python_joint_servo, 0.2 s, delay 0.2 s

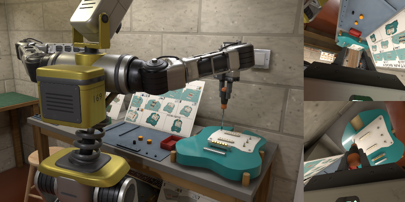R joints 109 54 -109 72 -79 91 53, 514 -391 226, 0 0 -100, -60 -80 0, 29. L joints 105 57 -99 124 -58 48 -33, 359 59 265, 0 -71 -70, 100 0 0, 46. Torso joints 471. Base. Camera -687 -487 503, 90 34 -26, 36 -93 1
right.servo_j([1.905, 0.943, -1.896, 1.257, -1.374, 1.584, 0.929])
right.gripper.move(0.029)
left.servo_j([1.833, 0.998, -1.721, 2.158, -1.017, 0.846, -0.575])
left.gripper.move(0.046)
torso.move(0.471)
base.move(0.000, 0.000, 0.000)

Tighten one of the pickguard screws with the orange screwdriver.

right.servo_j([1.887, 0.944, -1.866, 1.257, -1.389, 1.593, 0.093])
right.gripper.move(0.000)
